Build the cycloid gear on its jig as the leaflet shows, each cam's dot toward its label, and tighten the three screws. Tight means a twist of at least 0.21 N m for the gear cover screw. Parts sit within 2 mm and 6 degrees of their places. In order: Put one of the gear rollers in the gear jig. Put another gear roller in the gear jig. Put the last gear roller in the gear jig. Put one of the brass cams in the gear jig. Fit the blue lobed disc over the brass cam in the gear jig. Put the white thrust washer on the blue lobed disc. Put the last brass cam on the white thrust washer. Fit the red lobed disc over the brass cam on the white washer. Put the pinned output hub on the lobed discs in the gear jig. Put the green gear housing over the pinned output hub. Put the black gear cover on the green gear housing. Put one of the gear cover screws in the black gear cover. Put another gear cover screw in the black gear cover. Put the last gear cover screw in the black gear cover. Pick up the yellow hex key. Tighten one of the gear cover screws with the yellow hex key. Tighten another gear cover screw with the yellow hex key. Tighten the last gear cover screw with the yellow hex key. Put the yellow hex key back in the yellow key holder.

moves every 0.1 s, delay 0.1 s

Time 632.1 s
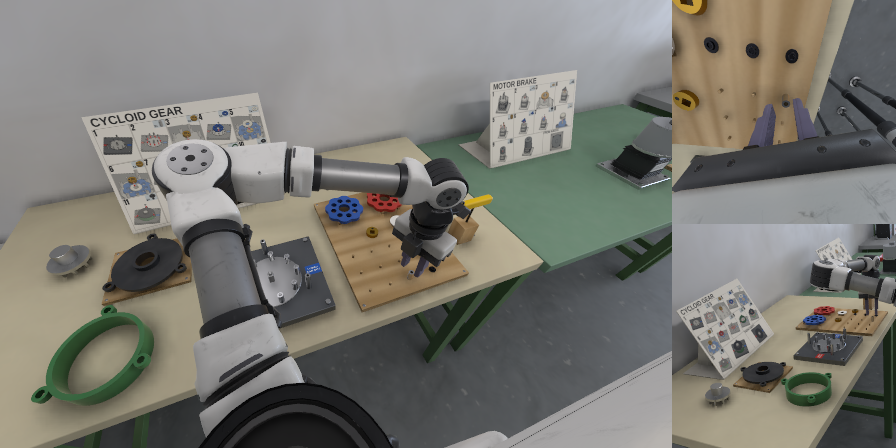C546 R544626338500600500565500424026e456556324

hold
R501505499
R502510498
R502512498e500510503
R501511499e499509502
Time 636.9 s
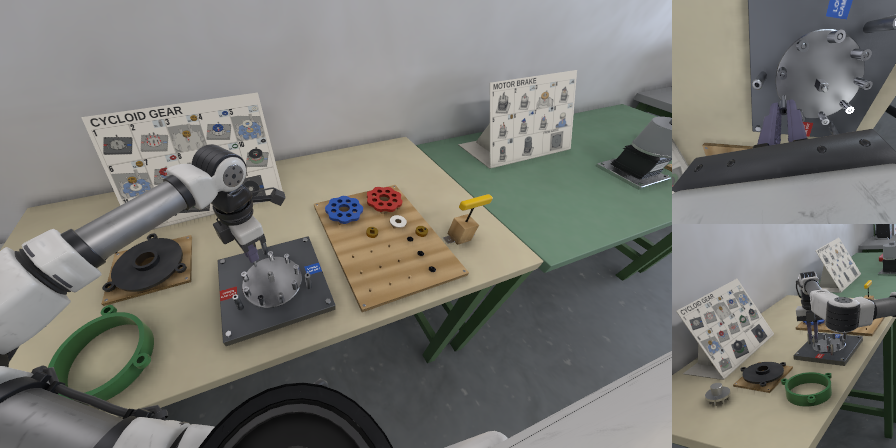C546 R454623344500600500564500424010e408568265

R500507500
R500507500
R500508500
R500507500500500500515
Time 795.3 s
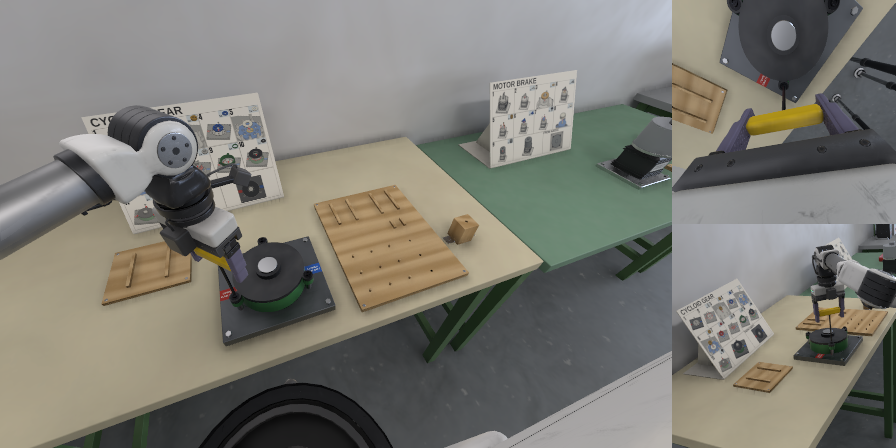C546 R452596318500600500594500465084e412545237

R500500500500441500500e498505501
R500500500500441500500e501499500
R500500500500440501500e501497500
R500499500500440501500e499501501
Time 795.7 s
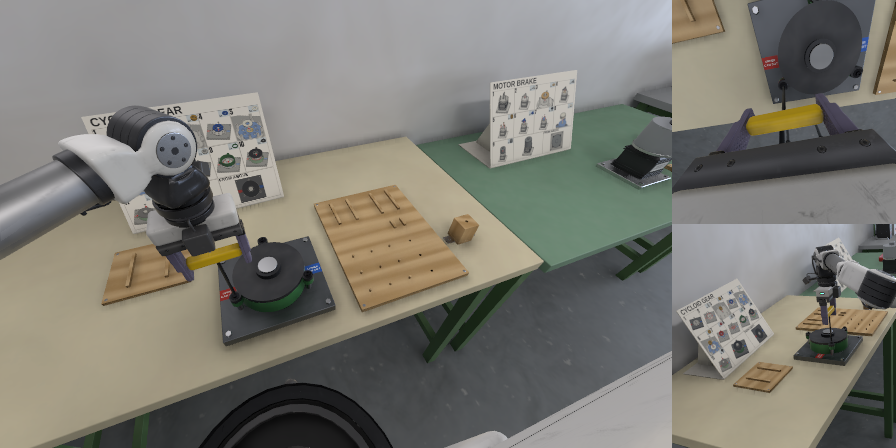C546 R452596318500600500587500549084e412545237

R500500500500441500500e499502500
R499500500500441500500e500501499
R499501499500441500500e500501499
R500503499500443500500e501498498
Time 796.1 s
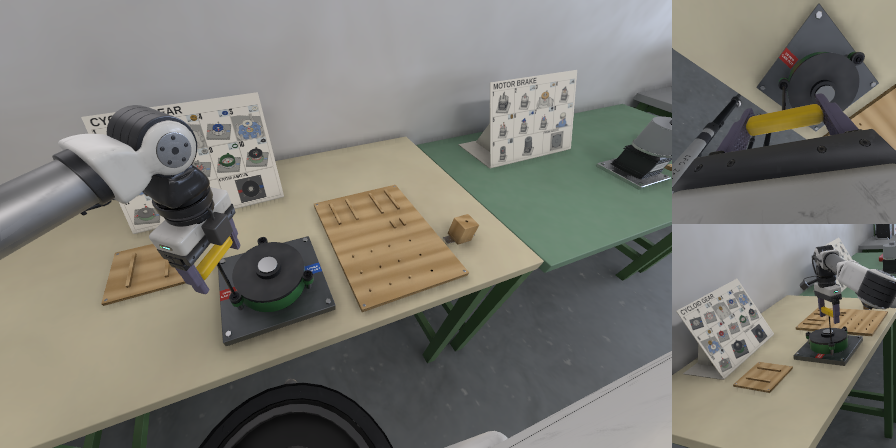C546 R452596318500600500518500598084e412545237

R500505500500460500500
R500506500500485500500
R500504500500515500500
R500502500500540500500
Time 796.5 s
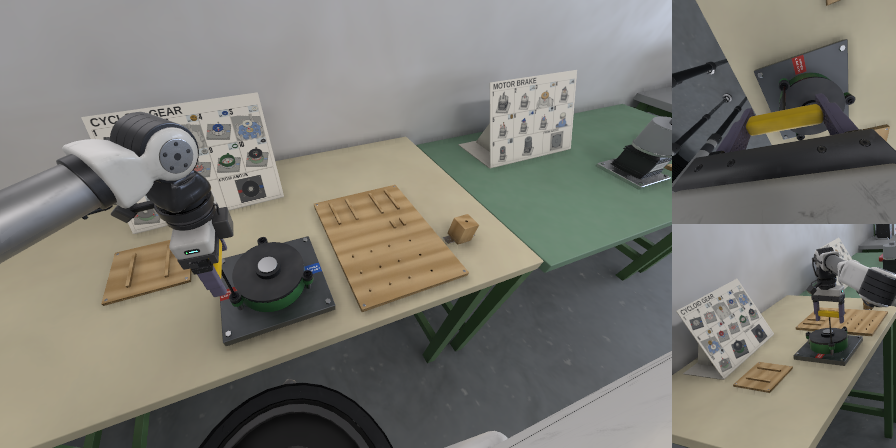C546 R452598318500600500475500597084e413544236

R500501501500553500500e492520507
R500501501500556500500
R500501501500557500500
R500501501500557499500e496512503
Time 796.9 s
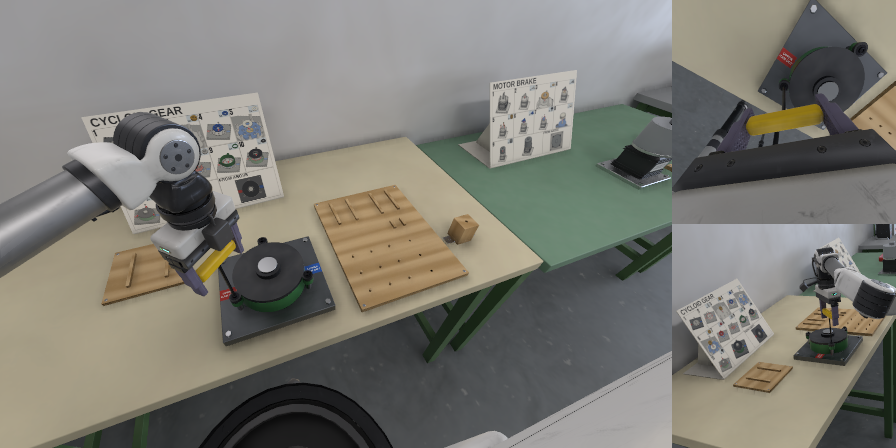C546 R452598318500600500548501588084e410552239

R500501501500557499500e498506501
R501501500501556500500e500501498
R501501500501556500500e500501499
R500501500500557499500e500501499
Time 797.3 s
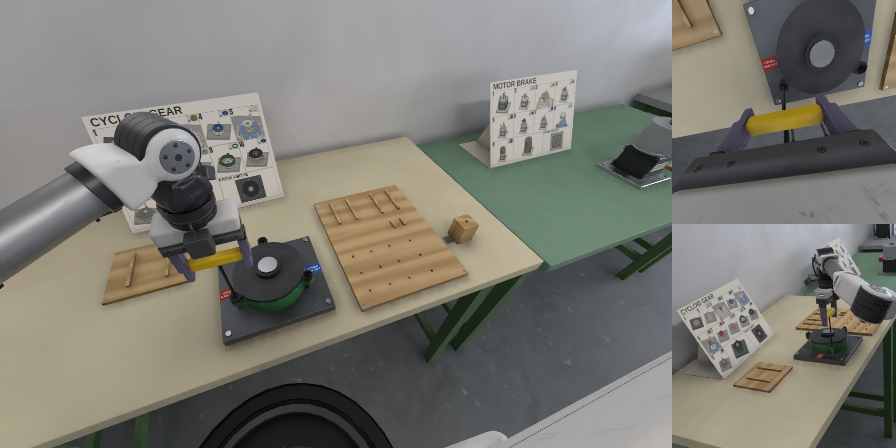C546 R452598318499600500597501524084e409555240

R500501501500557499500e500501501
R501501501500556500500e499502500
R501501500500556500500e500498499
R501501500500556499500e499503499
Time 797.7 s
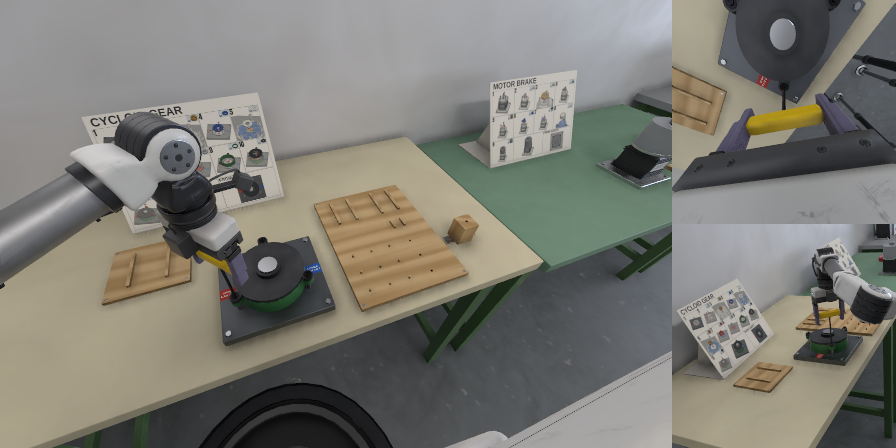C546 R452598318499600500583500444084e409555240

R500501500500556499500e500501499
R500501500500556499500e499504500
R500501500500556499500e500499498
R501501500500556500500e499503500
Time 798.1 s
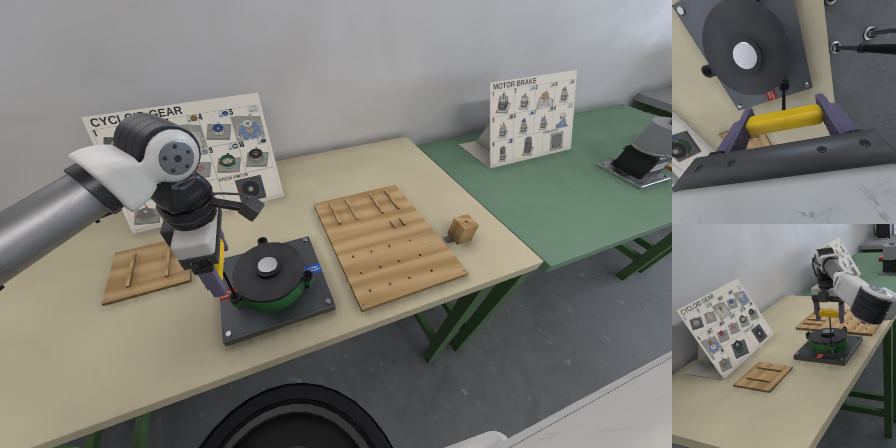C546 R452598318500600500516500401084e409556240

R501501500500556500500e499502499
R500501500500556500500e500500499
R500501500500556499500e500499497
R500501500500556499500e499503499
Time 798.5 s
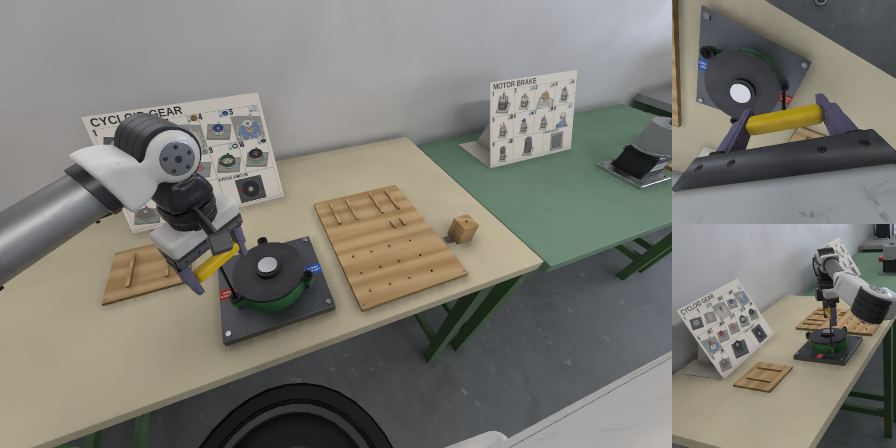C546 R452598318500600500438500422084e409555240

R500501500500556500500e499504501
R500501500500556500500e497511503
R500501500500556500500
R500501500500554500500
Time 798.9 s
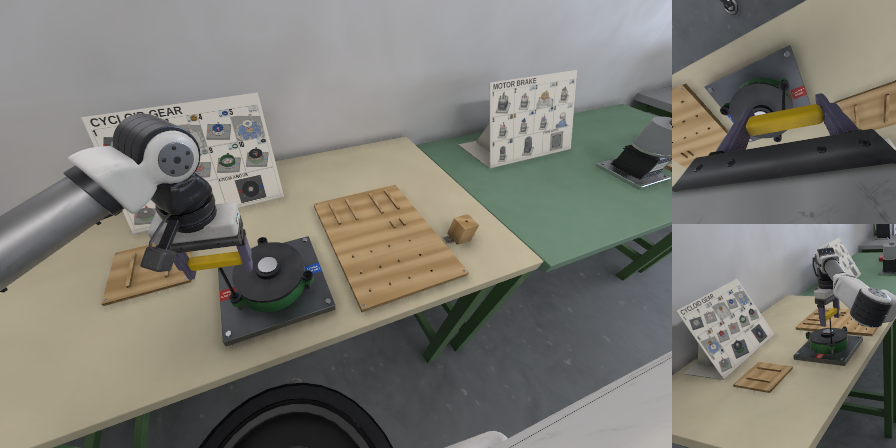C546 R452598318500600500400500492084e408557240

R500501500500537500500
R500501500500516500500
hold
hold
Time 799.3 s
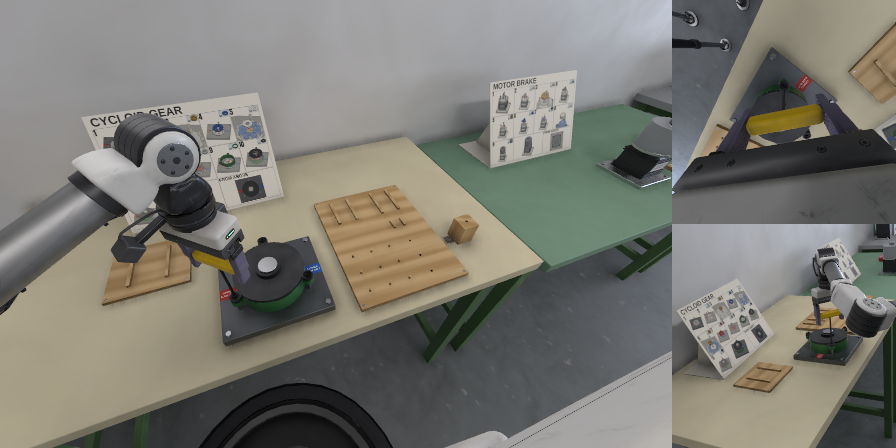C546 R452598318499600500407499536084e407565243

R500498500500493499500
R500494500500483500500
R500493500500465500500e504479493
R500496500500450500500e506473489
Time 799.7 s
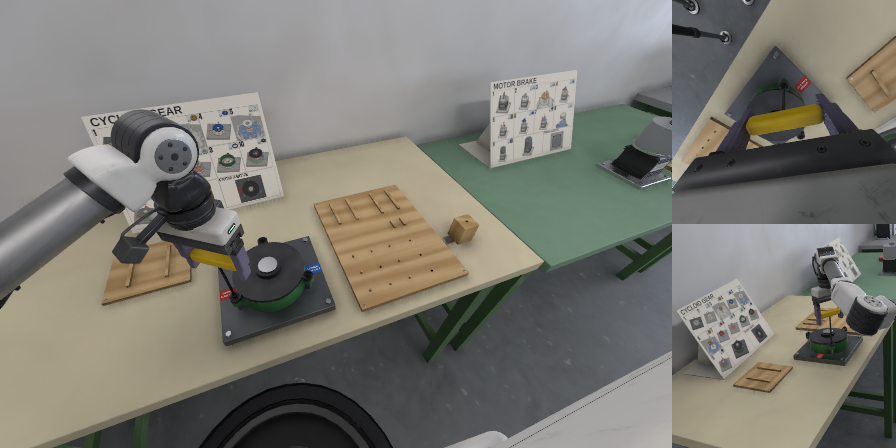C546 R452597318500600500402500519084e407563243

R500499500500442500500e508471489
R501500500500441500500
R501500500500441500500
R500499500501441500500e508480493
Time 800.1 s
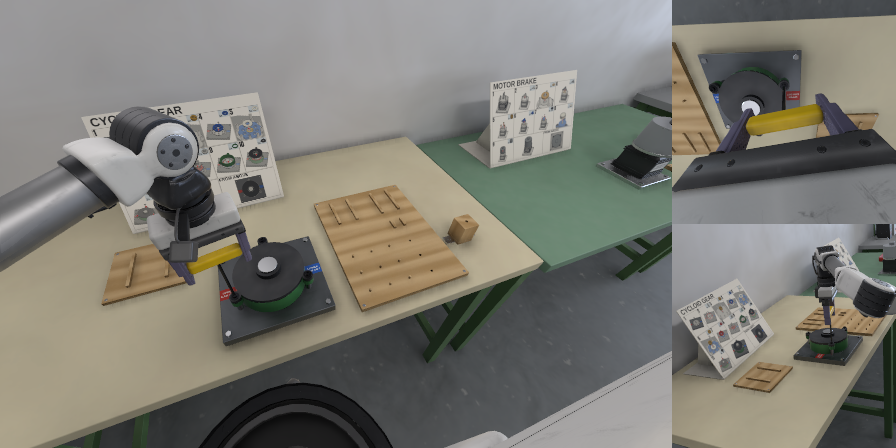C546 R452597318500600500420500439084e410551239

R500499501501441500500e505489496
R500500501500441500500e501498501
R500500501500441500500e500500501
R500500500500441500500e500499499
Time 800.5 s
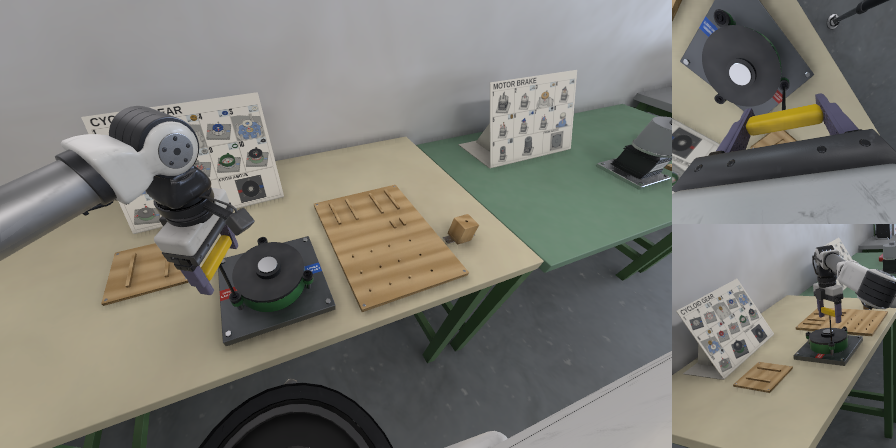C546 R452596318500600500495500400084e412545237

R500500500500441500500e499502500
R500500500500441500500e500499499
R500500501500441500500e501498499
R500499500500441501500e499502500
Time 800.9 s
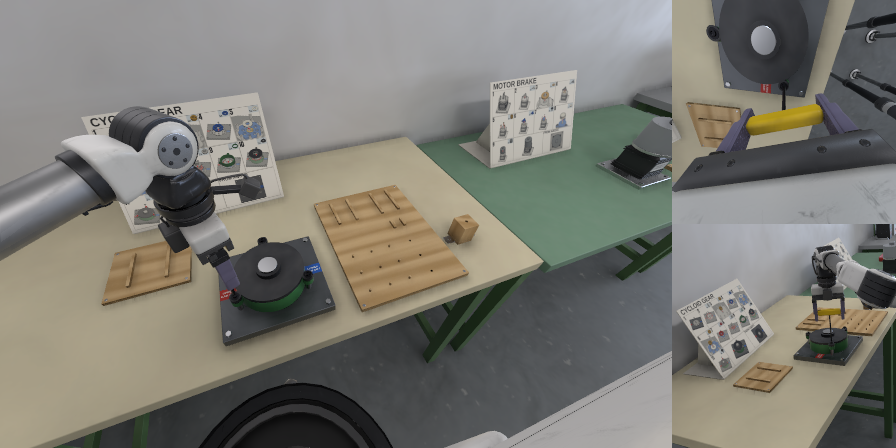C546 R452597318500600500565500424084e412545237

R500500500500441501500e498504501
R499500500501441500500e500500499
R499500500501441500500e500500499
R500500500500441500500e501499501
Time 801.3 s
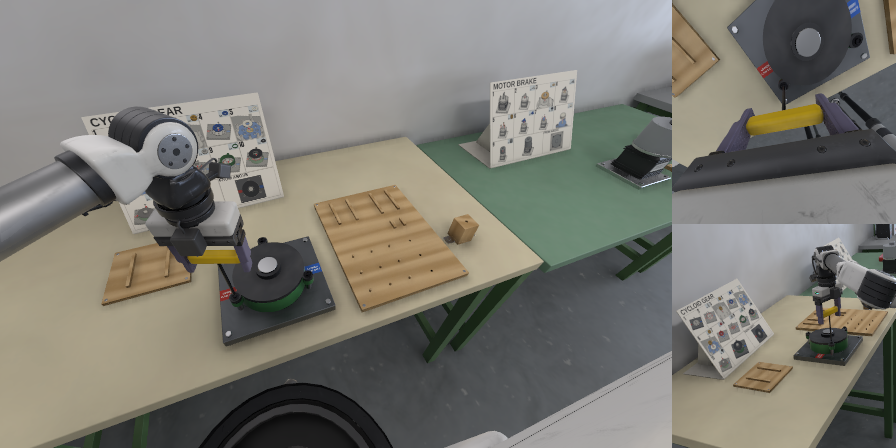C546 R452597318500600500599500512084e412546237

R500500500500441500500e501499501
R500500500500440500500e500500500
R500499499500440500500e501499499
R500500499500441500500e501500501
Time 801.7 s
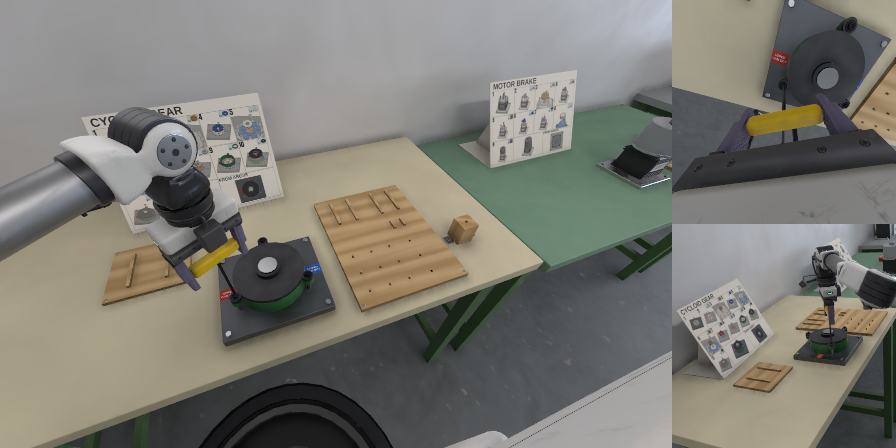C546 R452597318500600500554500584084e412545237

R499501500500441500500e498505501
R500503500500445500500e500500500
R500505500500465500500
R500506499500491501500
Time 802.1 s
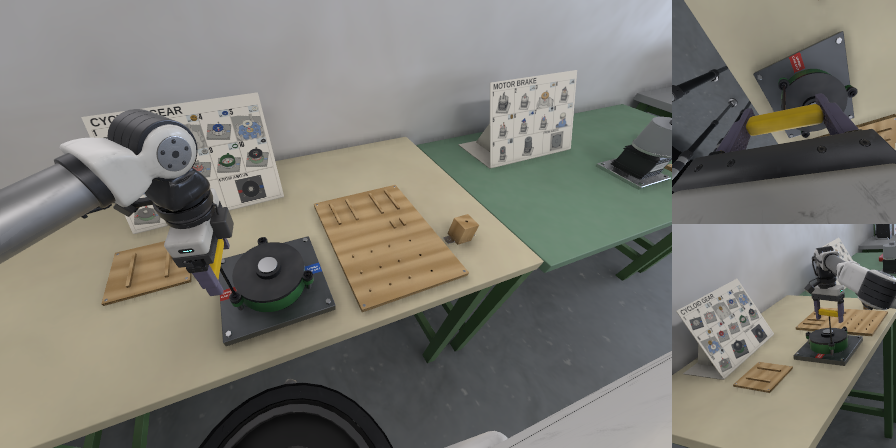C546 R452597318500600501476500597084e412546236

R500504500500520500500
R500502501500542500500
R500501501500552499500e492521506
R500501501500554499500
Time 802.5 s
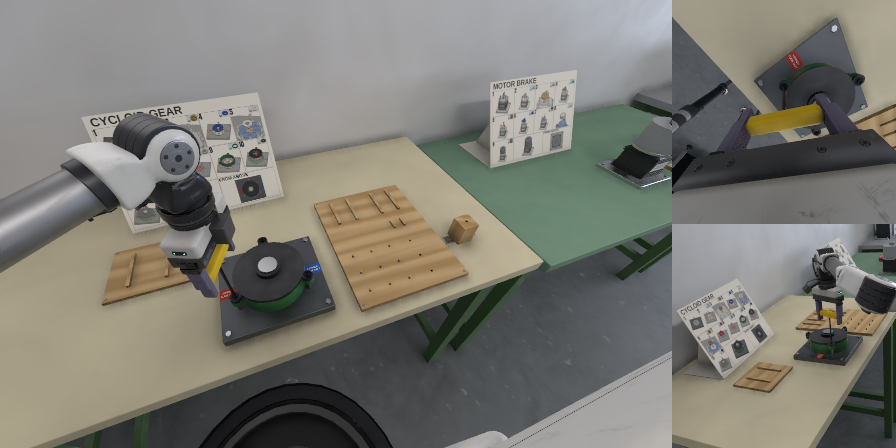C546 R452598318500600500512500599084e411549238

R500501501500554500500
R500501501500554500500e496511503
R500501500500554499500e499503499
R500501500501554499500e501498496
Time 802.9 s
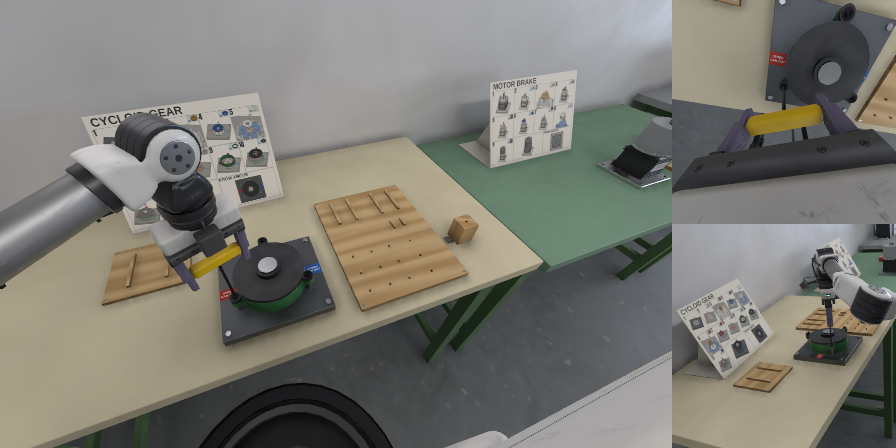C546 R452599318500600499579501561084e409556240

R501501500500554500500e500501501
R501501501500554500500e500500501
R501501501500554500500e499503501
R500501500500554499500e500501499
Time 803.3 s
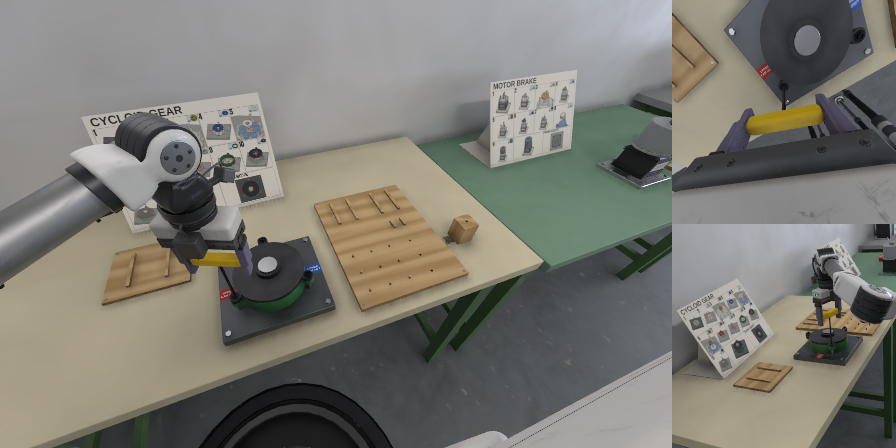C546 R452598318499600500599500487084e409555240

R500501500500554499500e499504500
R500501500500554499500e500501499
R501501500500554500500e501497500
R501501500500554500500e500500500
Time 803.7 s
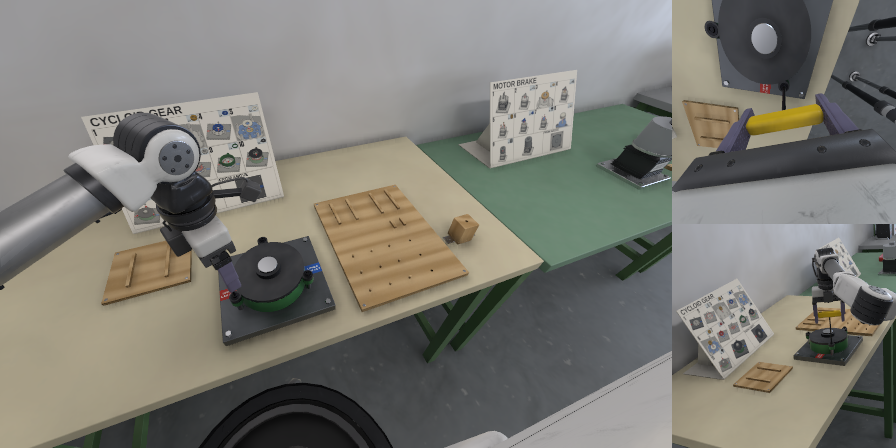C546 R452598318500600500560500420084e409556240

R501501500500554500500e500500500
R500501500500551499500e500501500
R500501500500533499500
hold
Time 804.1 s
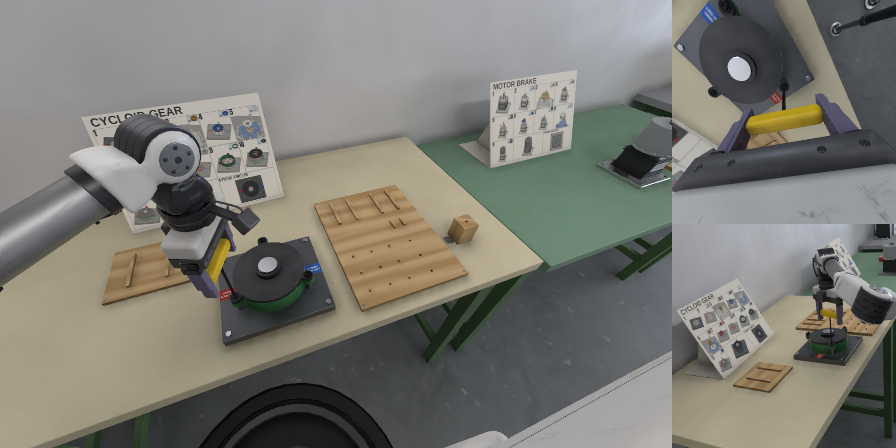C546 R452599318500600500491500400084e409556240

hold
hold
R501501501500510500500
R501501500500519500500e501498500
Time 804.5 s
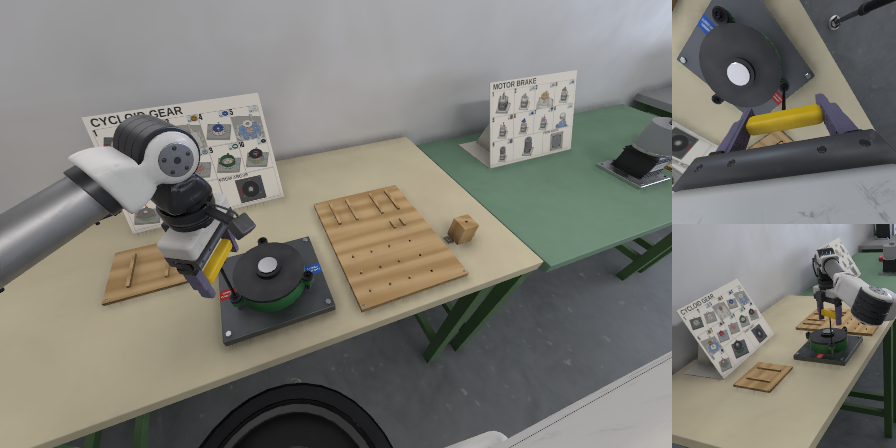C546 R452599318500600500485500401084e408556240

R500501500500523500500e503492498
R500501500500523500500
R500501500500524500500
R500501500500523500500
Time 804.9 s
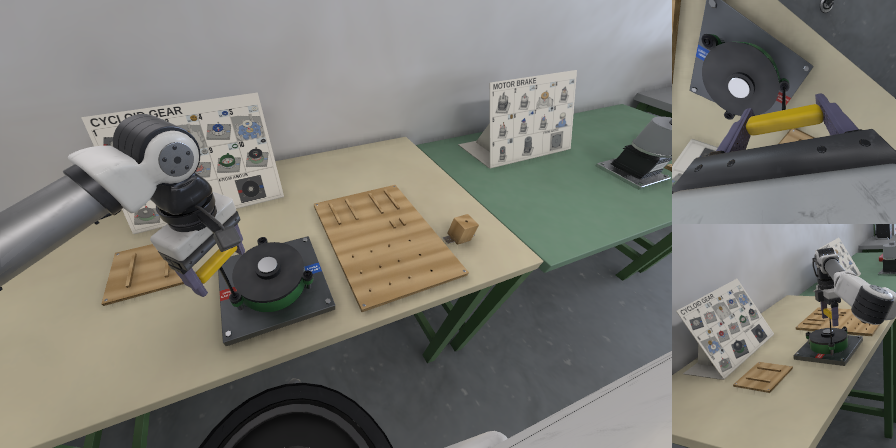C546 R452599318500600500454500411084e409555240

R501501500500514500500
R501501500500506500500
hold
hold
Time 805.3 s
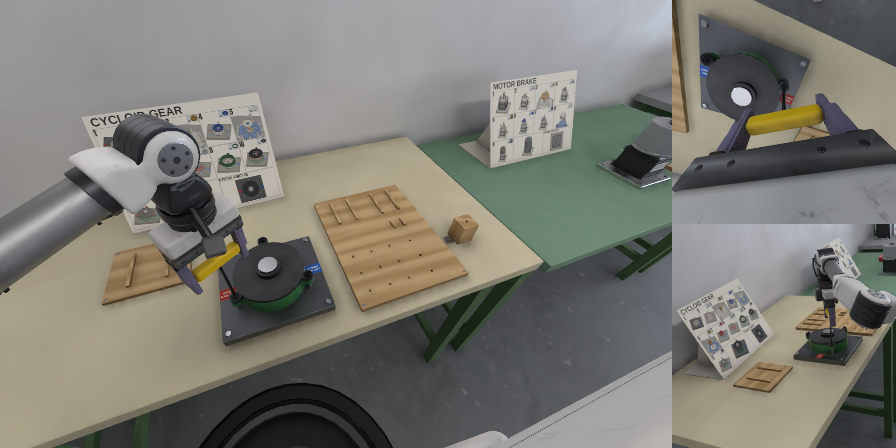C546 R452599318500600500440500420084e408558241

R501501500500509500500e504487496
R500501500500518500500e504486495
R500501500500522500500
R501501500500521500500
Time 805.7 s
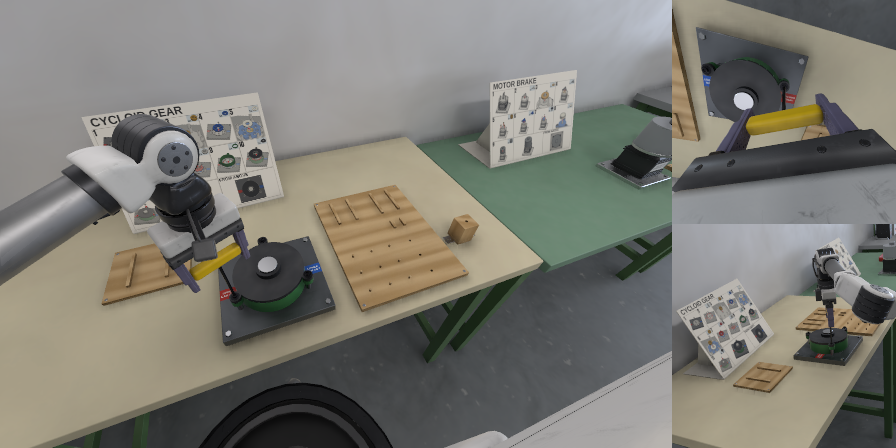C546 R452599318500600500428500431084e409555239

R501501500500514500500
R501501500500507500500
hold
hold
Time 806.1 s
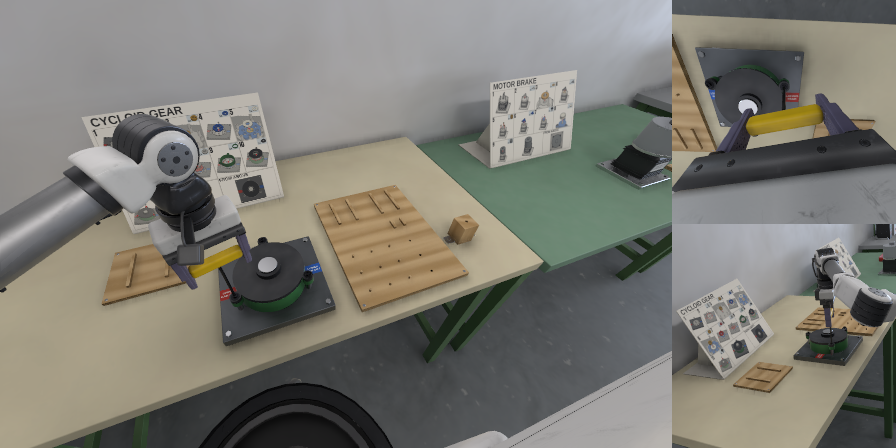C546 R452599318500600500418500442084e408557240

R501500500500494501500
R501498500500487501500
R500495500500489500500
R500490500500494499500
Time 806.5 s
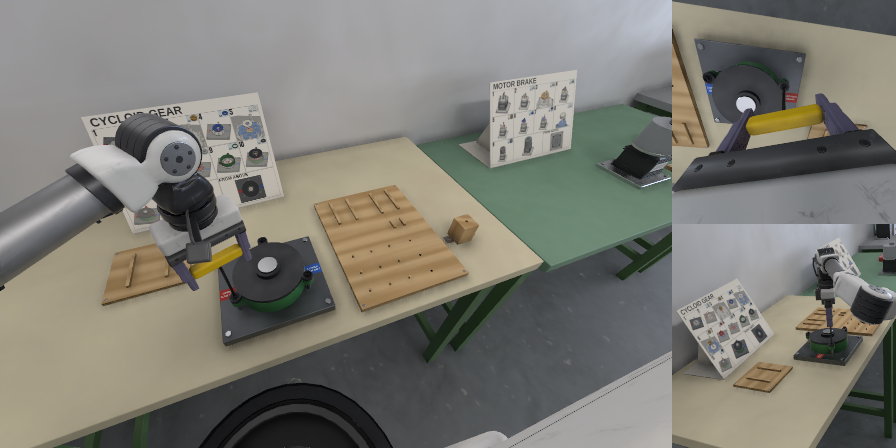C546 R452598318499600500425499434084e409555240

R502485501500493500500
R505483502500485500500
R510488504500470500500
R514494505500456500500
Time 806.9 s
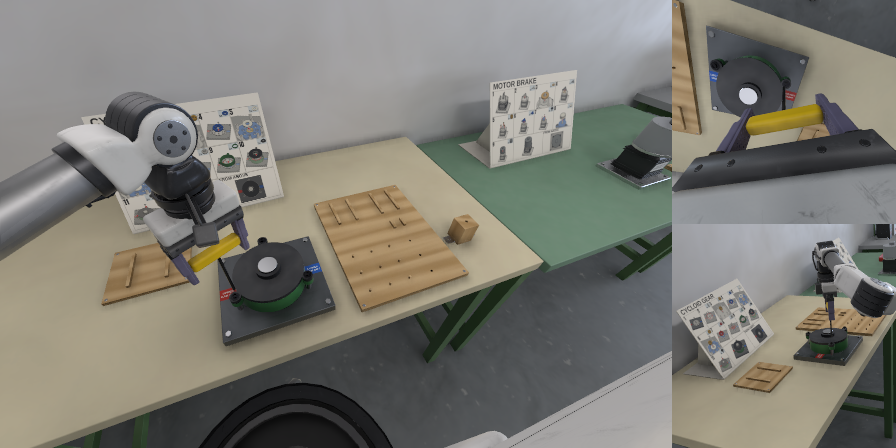C546 R454592318500600500438500422084e410551240

R517499506500449500500e507480508
R518500506501447500500e502495514
R518500506501447500500e500501517
R517500506500447500500e501498516
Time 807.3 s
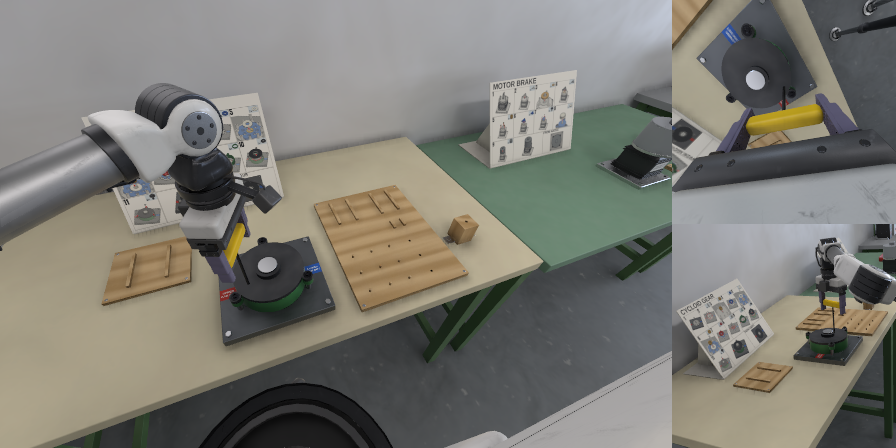C546 R461592321500600500508500400084e413543244

R517500506500447500500e500501518
R517500506500446500500e500503519
R517500507501446500500e500504520
R517500507501447500500e501501519
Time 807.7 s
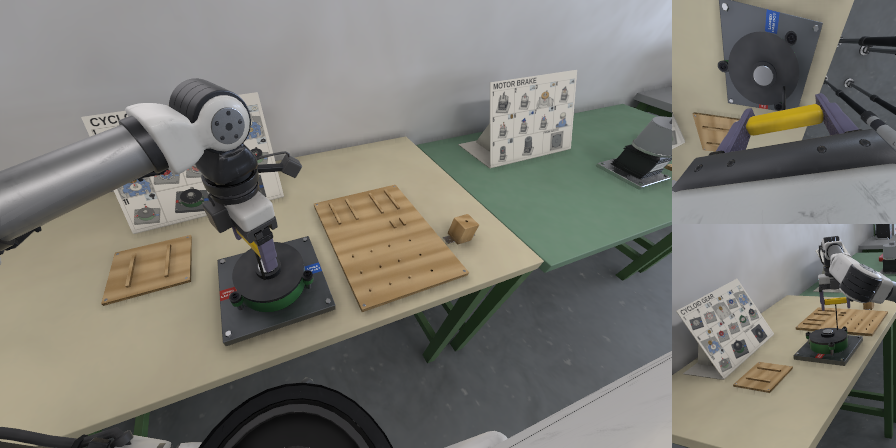C546 R468591323500600500576500435084e413543251

R518500506500447500500e503497518
R518500506500447500500e504496517
R517500506500447500500e504500519
R517500506500446500500e502505521
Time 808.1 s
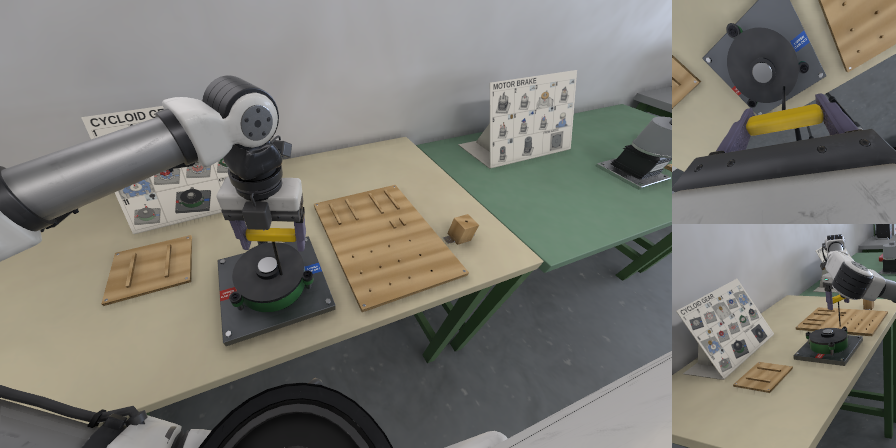C546 R475592326500600500600500498084e414543259

R517500506500446500500e503505522
R517500506501447500500e505500519
R517500506501448500500e506499518
R516500506500451500500e505503520
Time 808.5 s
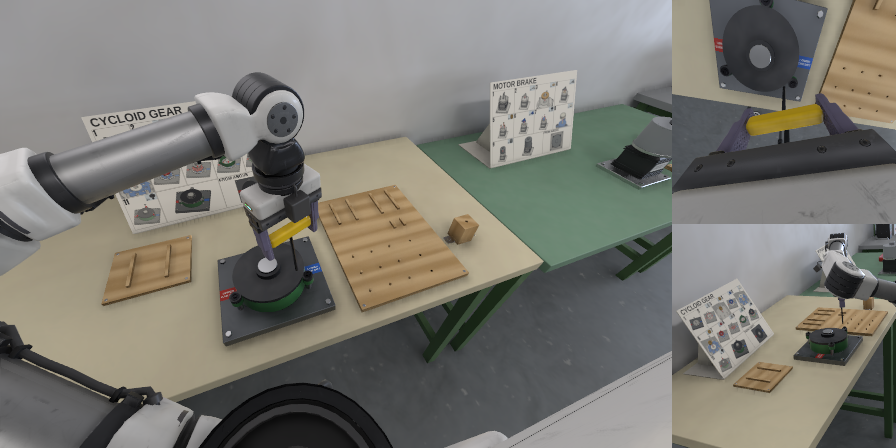C546 R483592329500600501565500576084e415544268

R513503505500461500500e505502516
R509507503500473500500
R505505501500486500500
hold
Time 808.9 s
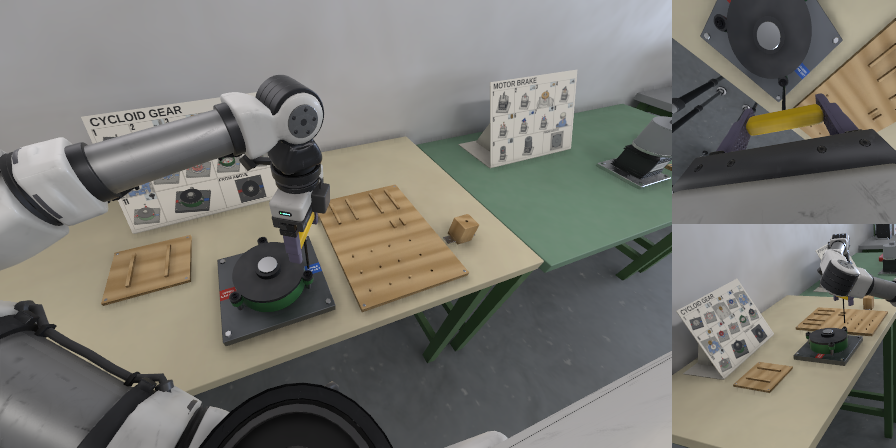C546 R488593331500600500520500598084e418543274

R500500500
hold
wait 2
R498504500500499500500
R496507499500498500500
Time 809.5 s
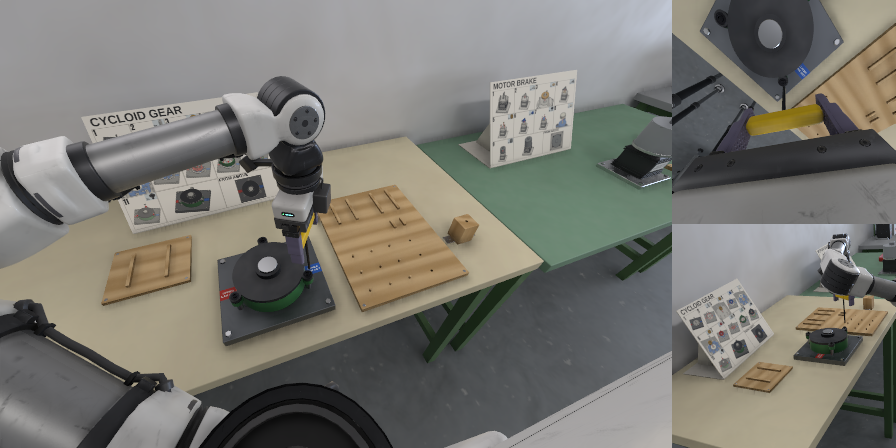C546 R488593331500600500519500598084e418542274

R496508499
R498507500
R499507500
R500506500500504500500
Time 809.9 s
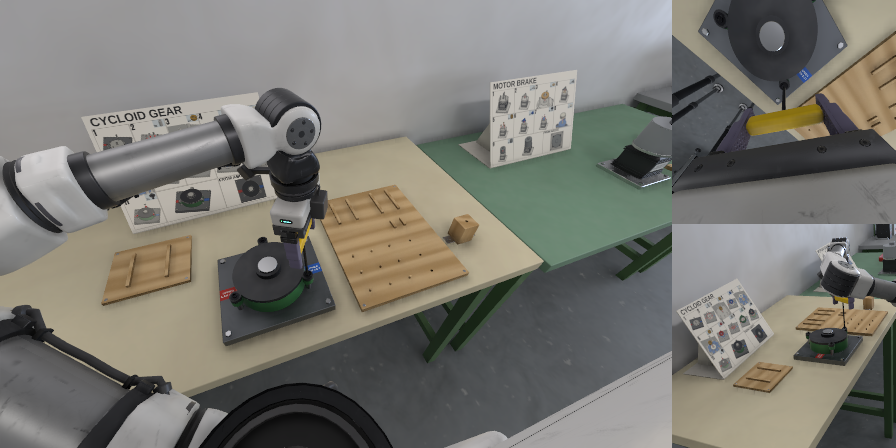C546 R487597330500600500517500599084e417544273

R500504501500524500500
R500502501500546500500
R500502501500558500500e494532514
R500502501500561500500e495528512
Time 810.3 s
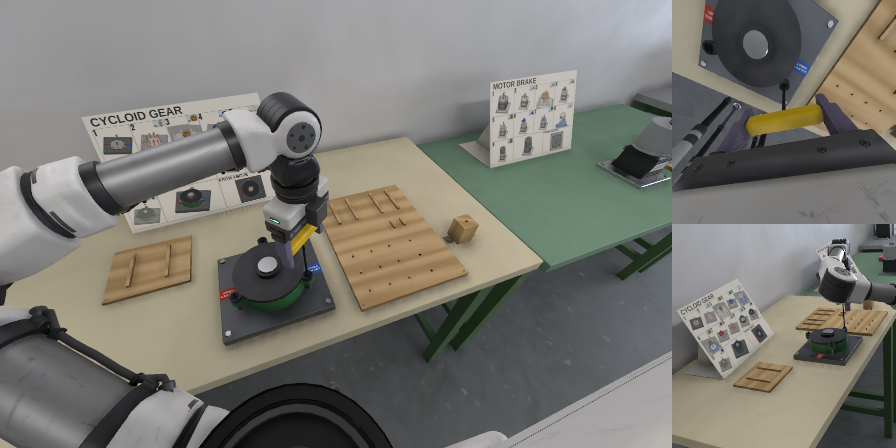C546 R487598331500600500558500581084e416548275

R500502501500561499500e499513506
R501502501500560499500e500502501
R501502501500560500500e500503502
R501502500500561500500e500500500
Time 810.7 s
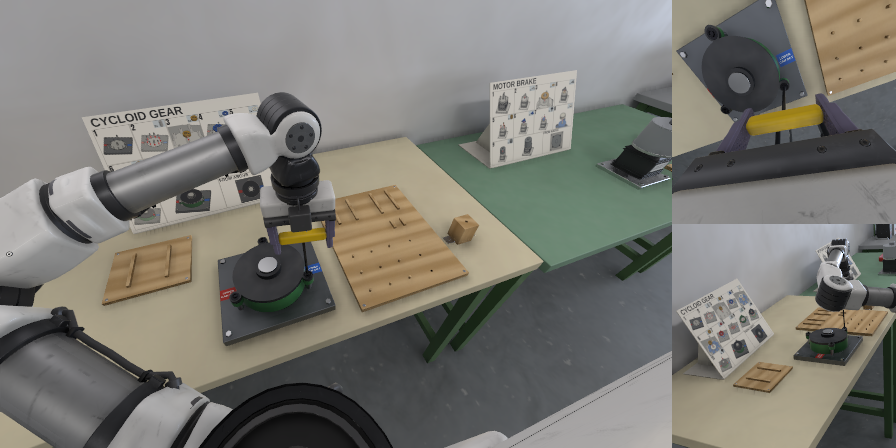C546 R487598331500600500600500507084e415555278

R501502500500561499500e499504500
R501502500500561499500e499501499
R501502500500561499500e500500499
R501502500499560499500e500501500
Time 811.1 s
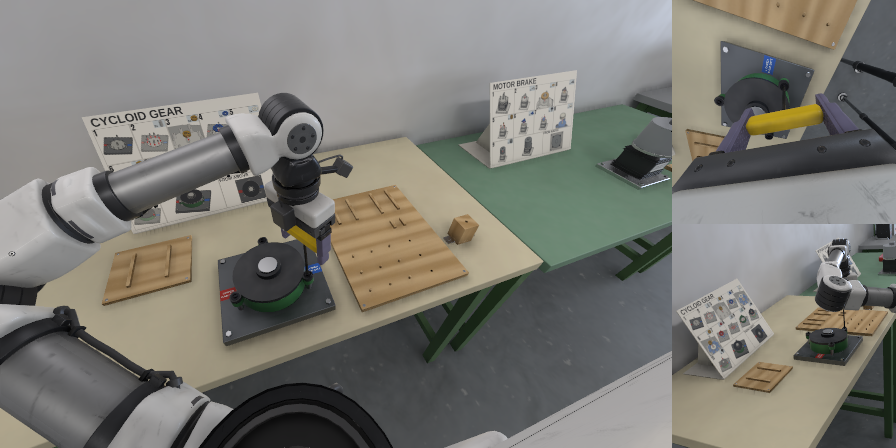C546 R487598331499600500568501427084e415555279

R501502500500560499500e500500499
R501502500500561499500e499504500
R501502499500561499500e499502499
R500502499499561500500e499503500
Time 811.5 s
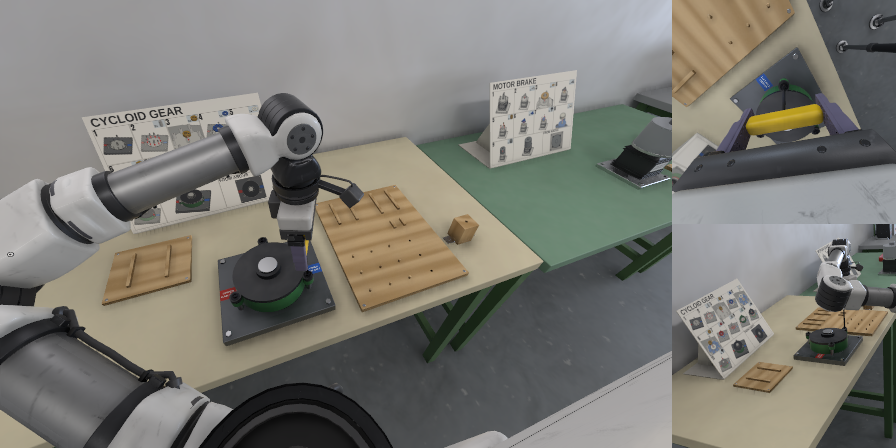C546 R487598330500600500487500401084e415555279

R500502499499561499500e499502499
R500502500499560499500e500500499
R500502500499560500500e498503500
R500502499500561500500e500500499
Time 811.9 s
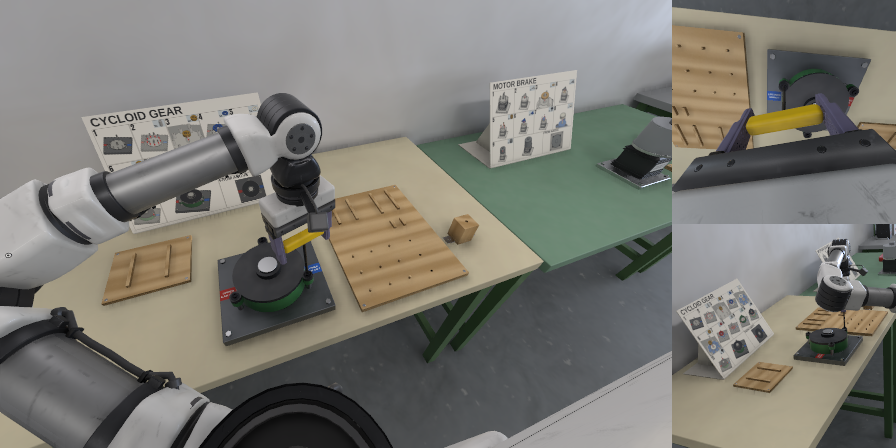C546 R487598330500600500415500447084e415555278

R500502500500561500500e499503500
R500502500499561500500e499501500
R500502500499561500500e498509503
R499502500499556499500
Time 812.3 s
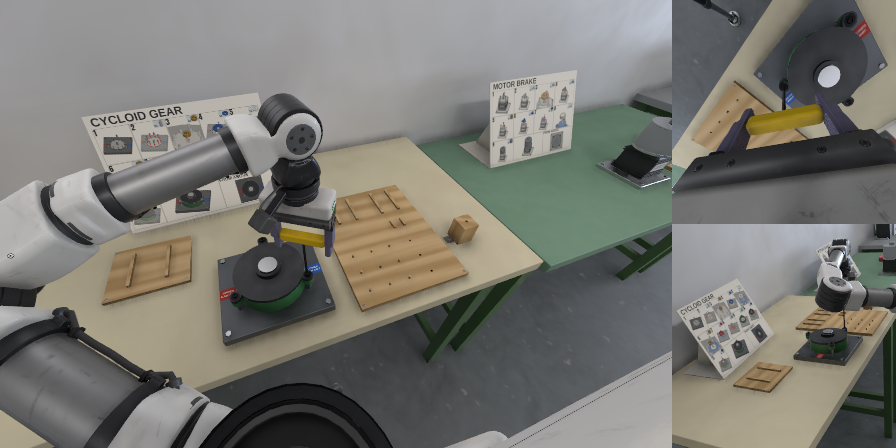C546 R487598330499600500406499533084e415556278

R499502500500536499500
R500502500500514500500
hold
hold
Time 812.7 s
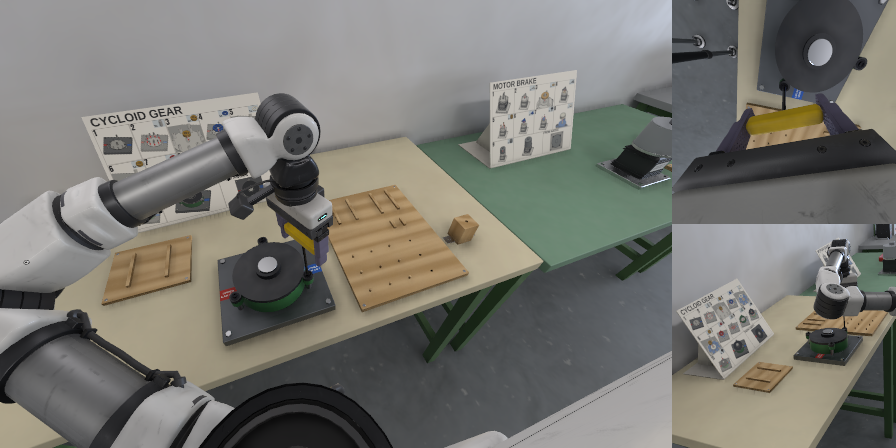C546 R487598330500600500428500569084e414561280

R500498500500493500500
R500495500500484500500
R500494500500466500500
R501496500500450500500e503472488
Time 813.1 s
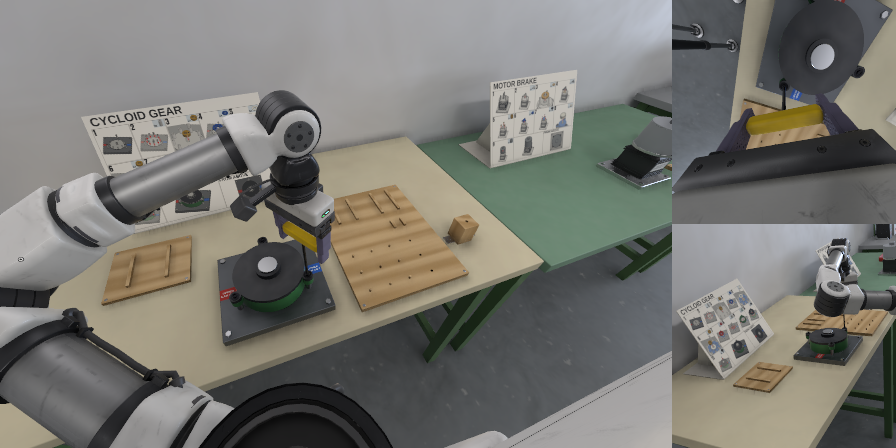C546 R487597330500600500417500556084e414559280

R501499500500443500500e504468485
R500500500500441500500
R501499500500441500500e502484492
R501499500501441500500e501494497
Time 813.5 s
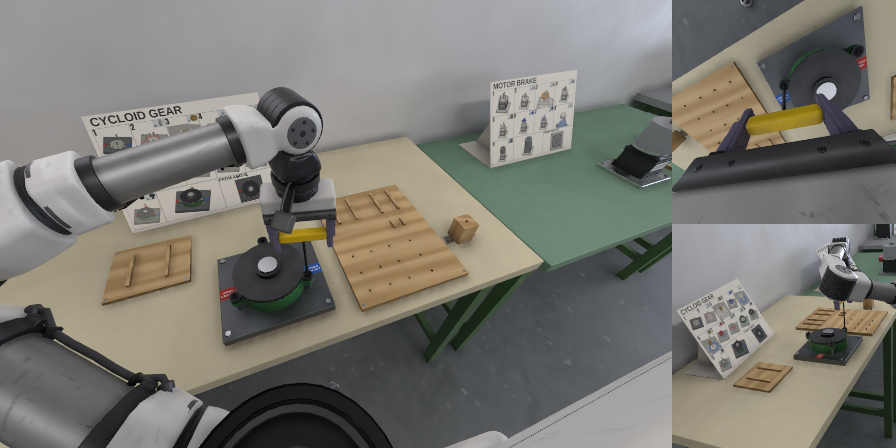C546 R487596330499600500403499475084e416547275

R501500500501441500500e500499499
R500500500500441500500e500500500
R500500501500441499500e500499499
R500500501500441500500e500501501
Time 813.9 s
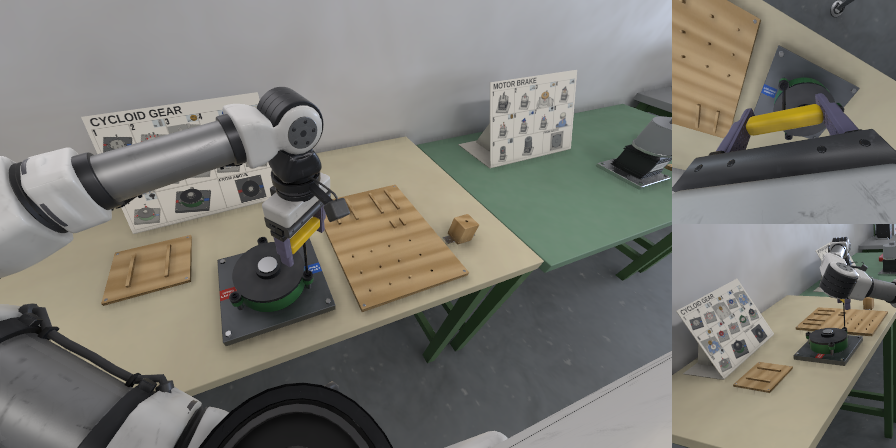C546 R487596330500600500456500410084e417545274

R500500501500441500500e499505503
R501500501500441500500e500499500
R500500501501441500500e500500500
R499500500501441501500e499503501
